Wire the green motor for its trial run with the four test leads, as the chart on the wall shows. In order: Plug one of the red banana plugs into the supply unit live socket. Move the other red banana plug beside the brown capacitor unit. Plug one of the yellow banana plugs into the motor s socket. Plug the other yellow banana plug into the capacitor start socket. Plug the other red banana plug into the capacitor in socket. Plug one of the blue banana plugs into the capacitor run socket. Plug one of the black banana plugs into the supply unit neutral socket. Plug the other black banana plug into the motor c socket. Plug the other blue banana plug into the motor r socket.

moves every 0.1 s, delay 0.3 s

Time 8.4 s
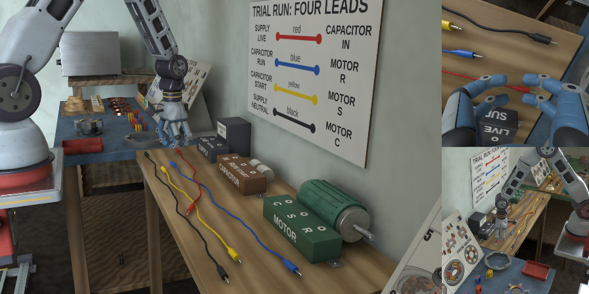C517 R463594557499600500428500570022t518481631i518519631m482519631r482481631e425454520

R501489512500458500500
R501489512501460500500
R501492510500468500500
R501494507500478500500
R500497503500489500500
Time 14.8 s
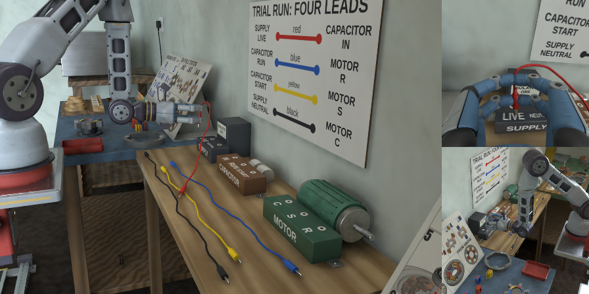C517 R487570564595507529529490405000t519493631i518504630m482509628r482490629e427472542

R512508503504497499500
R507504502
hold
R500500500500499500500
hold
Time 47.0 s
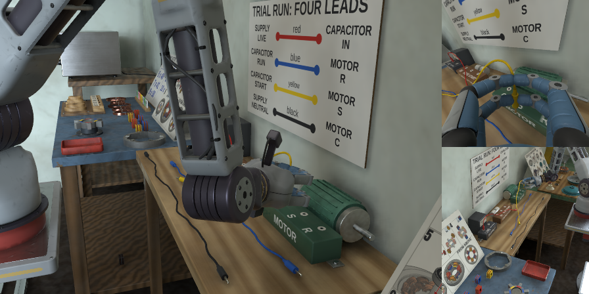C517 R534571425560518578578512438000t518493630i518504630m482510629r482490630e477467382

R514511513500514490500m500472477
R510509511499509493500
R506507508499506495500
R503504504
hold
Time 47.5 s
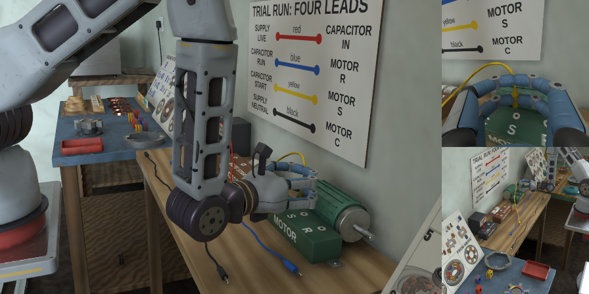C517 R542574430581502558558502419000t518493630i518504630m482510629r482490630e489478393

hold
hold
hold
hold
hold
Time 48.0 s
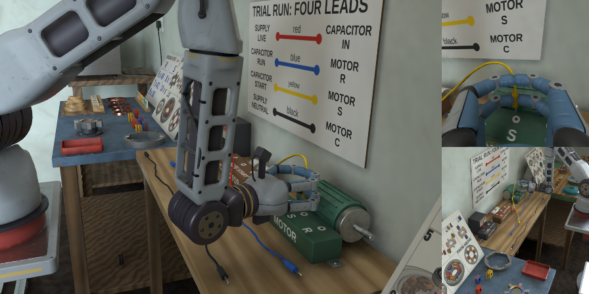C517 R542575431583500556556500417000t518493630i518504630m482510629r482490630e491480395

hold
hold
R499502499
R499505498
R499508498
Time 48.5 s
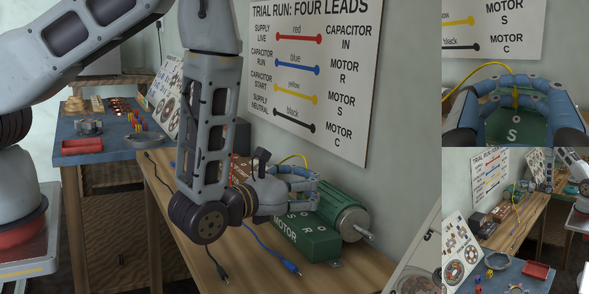C517 R542575431583500556556500417000t518493630i518504630m482510629r482490630e491480395

R499509499
R500509500
R501507501
R501505501
R500504500
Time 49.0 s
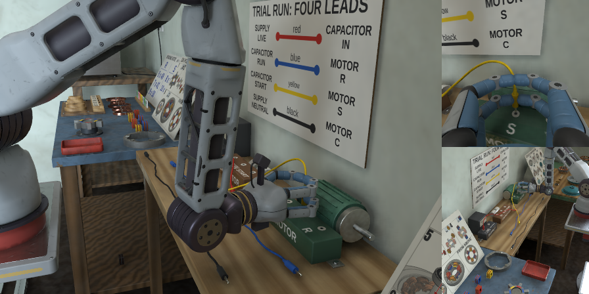C517 R542578430583500556556500417000t518493630i518504630m482510629r482490630e493484394

hold
hold
hold
R500503500
R500505500
R500509500
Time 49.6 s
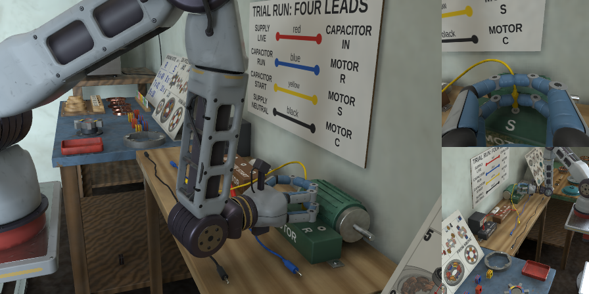C517 R542580430583500556556500417000t518493630i518504630m482510629r482490630e494485394

R500510500
R500510500i500471473
R500509500
R500507500
hold
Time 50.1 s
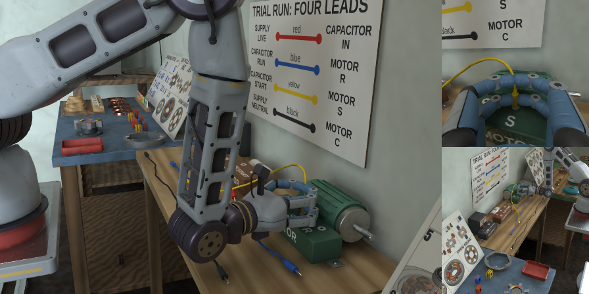C517 R542583430583500556556500417000t518493630i518504630m482510629r482490630e495489394

hold
hold
R500504500
R500502500
R500500499
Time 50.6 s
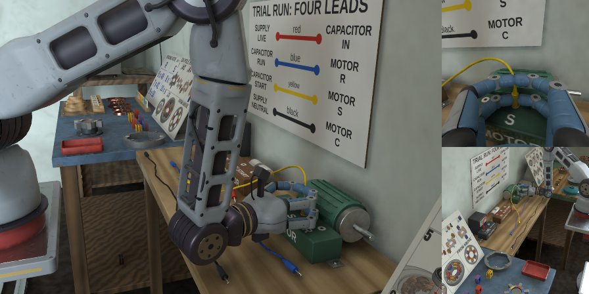C517 R542583430583500556556500417000t518493630i518504630m482510629r482490630e496489394

R500498499500500500500
hold
hold
hold
hold
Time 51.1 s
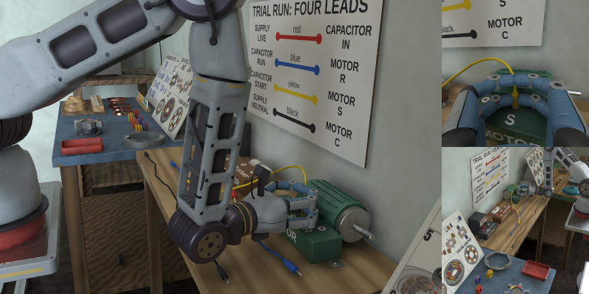C517 R542583430583501556556500417000t518493630i518504630m482510629r482490630e495488394

Rt500519485i500472475m500473479r500528478
R499499500t500510491i500483485m500482487r500519486
Rt500496499i500503496m500498497r500502497
Rt500488502i500515500m500509501r500491501
R500500500t500487501i500516500m500510501r500490501
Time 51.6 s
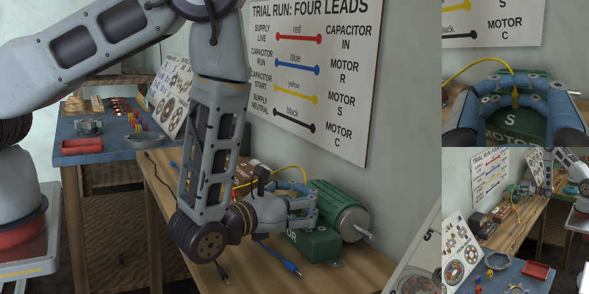C517 R542583430583500556556500417000t518493630i518504630m482510629r482490630e495488394

Rt500489501m500511502r500489501
Rt500496500i500506501m500505501r500495501
Rt500501500i500501500m500501500r500499500
Rt500501500m500499500
R498499499t500501500
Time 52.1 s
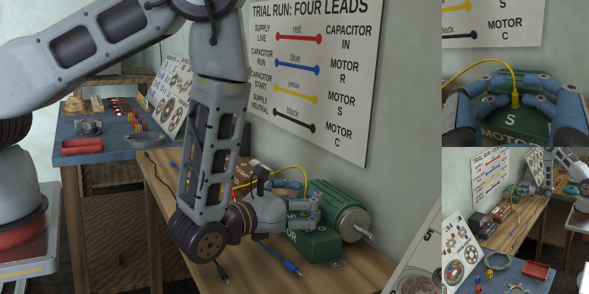C517 R542583430583500556556500417024t518479630i518520631m482520630r482480630e495488394

R495499497r500501500
R490494493499499500500
R485487490496497499500
R479479488493493496500
R475474488489489494500
R473473493486486492500
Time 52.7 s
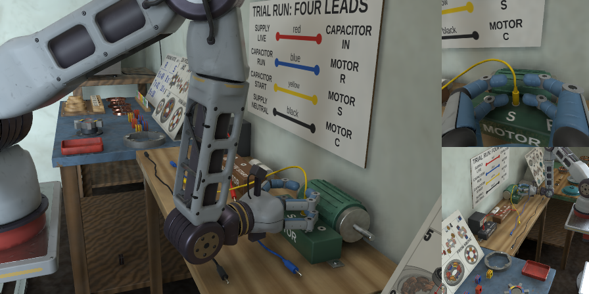C517 R539581428582501557557499418023t518481631i518520630m482519630r482481630e493485390

R474476502484483491500
R478485512484480491500
R480494520485478491500
R482500525486478491500
R481502526485477490500
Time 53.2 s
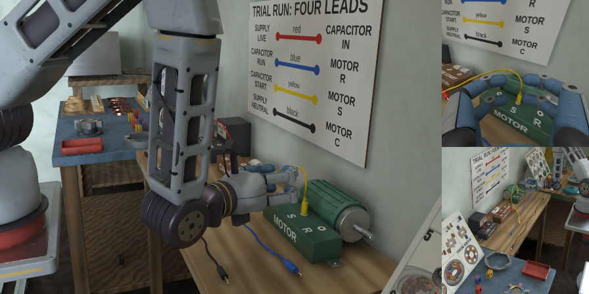C517 R526569426568506573572474436023t518481631i518519630m482519630r482481630e479469381

R481502526485476488500
R482502525485476487500
R482503524485475486500
R481503524485474485500
R481504524485473484500
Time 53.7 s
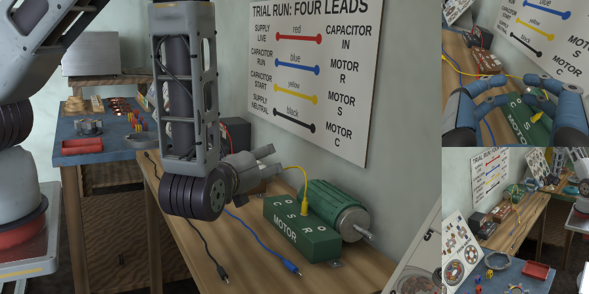C517 R515569440536519591582447479023t518481631i518519630m482519630r482481630e476464388

R482503523485472483500
R483503522486472482500
R482503522487471482500
R482503522487470481500
R483503521487469480500
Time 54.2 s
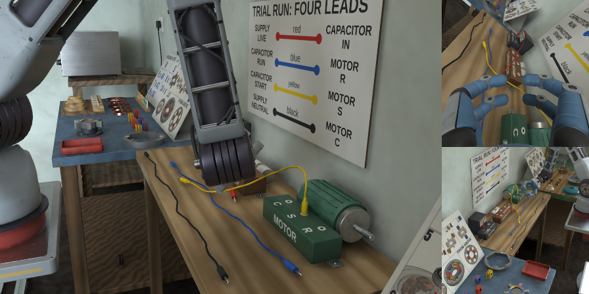C517 R504572452499539592560427532023t518481631i518519630m482519630r482481630e472458400

R484502521489469480500
R484503520490468480500
R485503520490468480500
R486504521491467479500
R487504521492467480500
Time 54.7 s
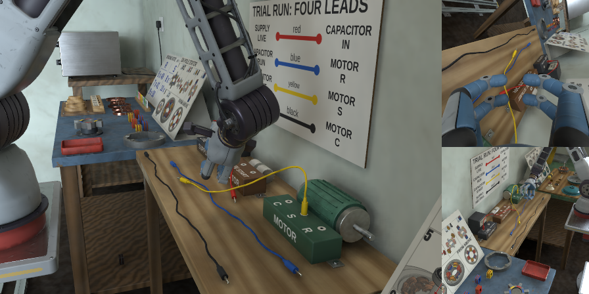C517 R494574463471563572504426567023t518481631i518519630m482519630r482481630e464452414

R488503521493466480500
R488502521494466480500
R488501522495466481500
R489501522496466481500
R490502522496465482500
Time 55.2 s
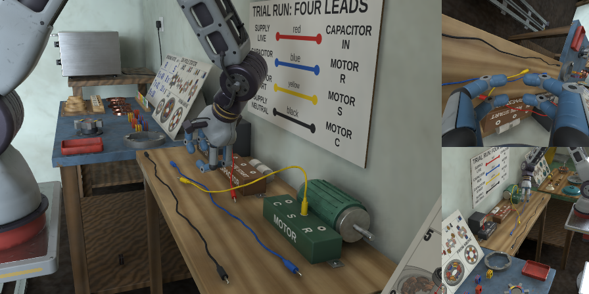C517 R487576472465584540439446558023t518481631i518519630m482519630r482481630e454448428

R490503523496465483500
R490505523497465483500
R490508523497464484500
R491512522497464486500
R492515521497466487500
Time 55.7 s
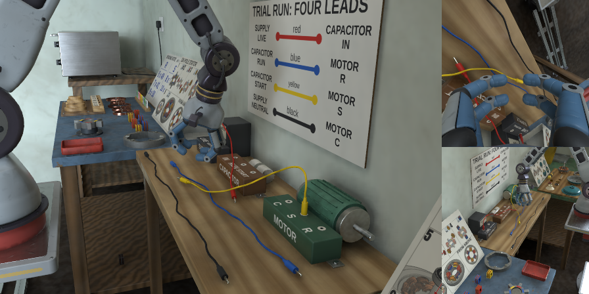C517 R482578483478596515403476509023t518481631i518519630m482519630r482481630e445446439

R493516519497470489500
R494514516498476492500
R497510511499484495500
R499505506499491497500
hold
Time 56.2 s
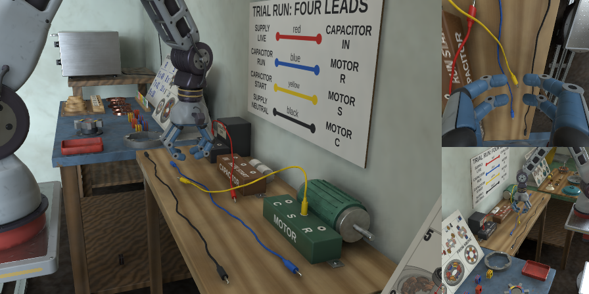C517 R478585494496600501413497452023t518481631i518519630m482519630r482481630e441449450

hold
R500500500501500500500
hold
hold
R500506499t500498500i500502500m500502500r500498500
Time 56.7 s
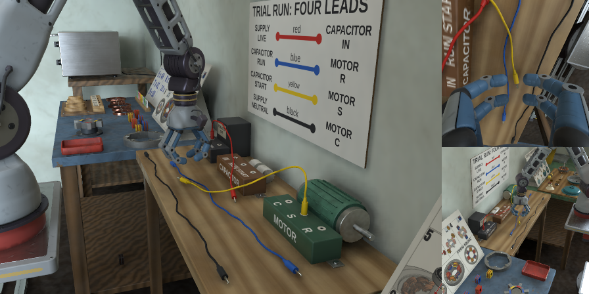C517 R478587496500600500419500442023t518481631i518519630m482519630r482481630e440449452

R501514498t500497500m500503500r500497500
R502525496
R502531495
R501530496499499500500i500501500
R500523498t500504500i500498500m500498500r500502500
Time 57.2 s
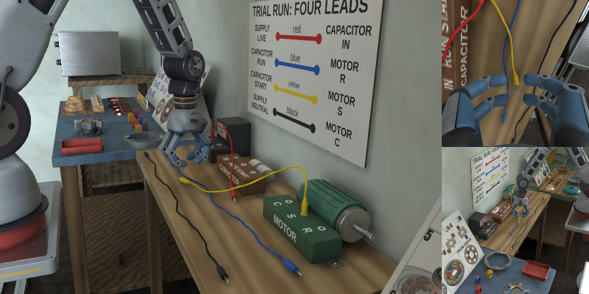C517 R478591496500600500419500442026t518479631i518521631m482521630r482479631e443452455

R500515500t500507500i500495500m500495500r500505500
R500509500t500506500
Ri500495500m500495500r500505500
Rt500502500i500495500m500495500r500504501
Rt500502500i500495500m500495500r500499501
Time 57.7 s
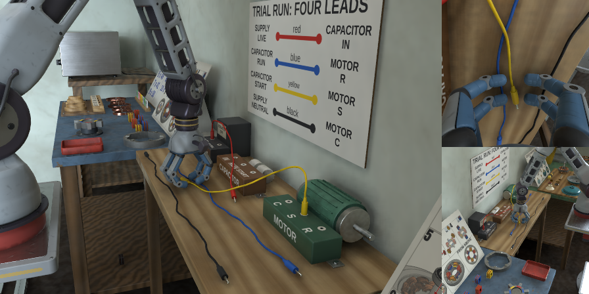C517 R478603495500600500419500441020t518483631i518519631m482519630r482480630e448458460

Rt500503500i500495500m500495500
Rt500503500i500495500m500495500
Rt500504500i500495500m500495500
Rt500504500i500495500m500495500
Rt500504500i500495500m500495500
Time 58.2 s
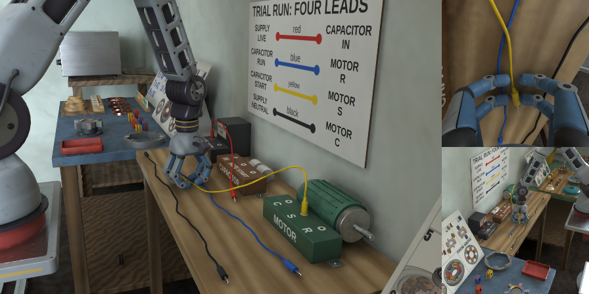C517 R479603495500600500419500441010t518486631i518512631m482512630r482481630e448458460

Rt500504500i500495500m500495500
Rt500504500i500495500m500495500
Rt500505499i500494499m500499500
R500502499t500505499i500494499m500501500r500499501
Rt500508493i500487491m500488492r500512495
